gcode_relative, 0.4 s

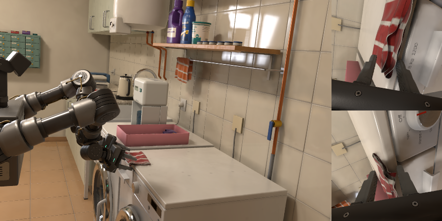R 595 -70 859, 91 22 -37, -37 0 -93, 38. L 597 58 863, 91 -16 -37, -38 0 -93, 39. Base. Camera 221 -1429 1375, 35 92 -18, 94 -34 8

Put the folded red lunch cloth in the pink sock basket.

T1 G91 G1 X-2.4 Y0.2 Z3.3 A0.0 B-0.7 C0.1 S33.4
T2 G91 G1 X0.0 Y-1.0 Z2.4 A0.0 B-1.2 C-0.1 S32.9
